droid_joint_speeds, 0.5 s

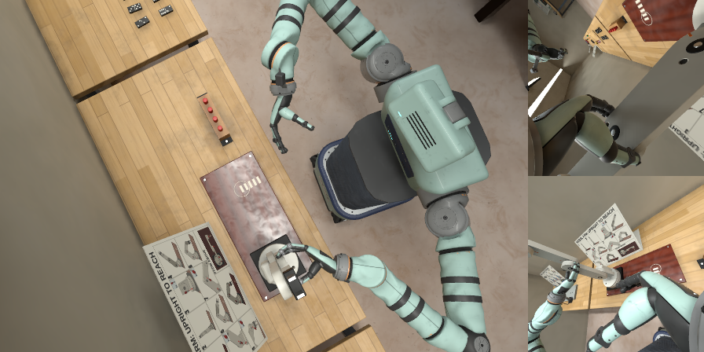R joints 97 91 -50 120 -56 56 -101, 436 -91 1148, -33 94 -12, 74 18 -65, 81, tips 13 -10 103, 18 89 104, 3 90 105. L joints 78 96 -47 135 27 -38 8, 566 205 1113, 99 14 0, -14 99 0, 66, tips 13 0 105, 18 -79 106, 4 -79 105. Torso joints 141. Base. Camera 591 94 2055, -5 -14 -99, -94 34 0

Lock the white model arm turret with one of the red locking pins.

[-0.21, -0.04, -0.06, -0.09, 1.73, -1.46, 1.46, 0.00, 0.000, 0.000, 0.000, 0.000, 0.000, 0.000, 0.000, 0.000, 0.000, 0.02, 0.01, 0.00, 0.00, 0.03, 0.00, -0.01, 0.37, 0.000, 0.000, 0.000, 0.000, 0.000, 0.000, 0.000, 0.000, 0.000, -0.005, 0.000, 0.000, 0.000]
